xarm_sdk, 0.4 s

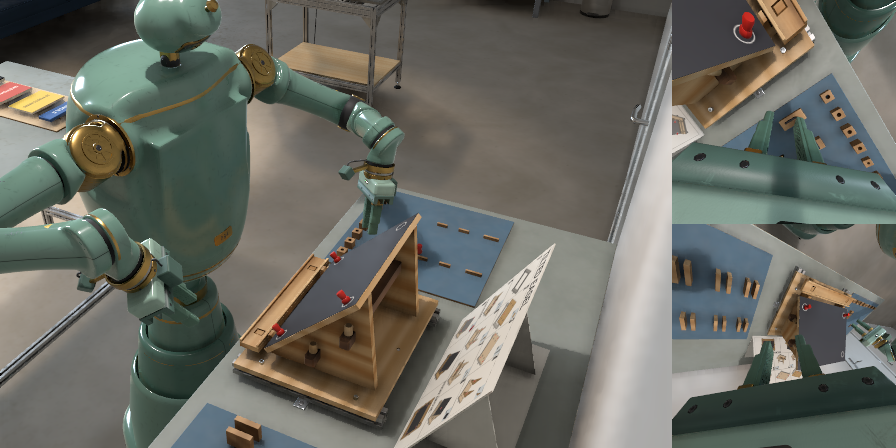R 393 -373 315, 20 52 -83, -67 69 27, 32. L 397 220 128, 3 -24 -97, -73 66 -18, 29. Base. Camera 995 -966 1037, -41 71 -56, 86 52 2
right.set_servo_cartesian([393.4, -373.5, 314.6, 162.3, 29.3, -144.7])
right.set_gripper_position(247)
left.set_servo_cartesian([396.8, 220.3, 127.5, -169.4, -9.1, -133.7])
left.set_gripper_position(226)
base.move(0.0, 0.0, 0.0)

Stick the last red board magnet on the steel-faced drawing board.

right.set_servo_cartesian([393.4, -373.4, 314.6, 162.3, 29.3, -144.7])
left.set_servo_cartesian([424.3, 266.1, 109.6, -171.9, -17.7, -120.8])
base.move(-0.2, -0.1, 0.0)
